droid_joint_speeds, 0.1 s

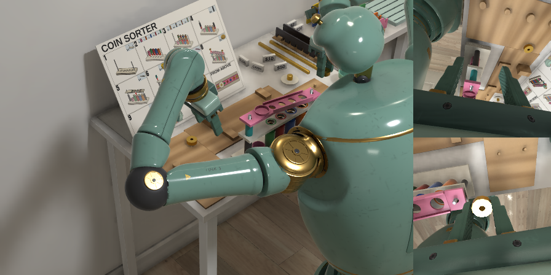R joints 132 46 -87 132 -101 115 45, 375 -162 181, 1 0 -100, 8 -100 0, 28. L joints 129 76 -80 130 163 -113 9, 373 250 211, 0 -34 -94, 100 0 0, 55. Torso joints 182. Base. Camera -605 1068 1241, 59 -49 -64, -64 -77 0

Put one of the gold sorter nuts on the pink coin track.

[-0.02, -0.16, 0.01, -0.03, 0.03, -0.07, -0.55, 0.79, 0.00, -0.01, 0.00, 0.00, 0.00, 0.00, 0.01, 0.50, 0.000, 0.000, 0.000, 0.00]
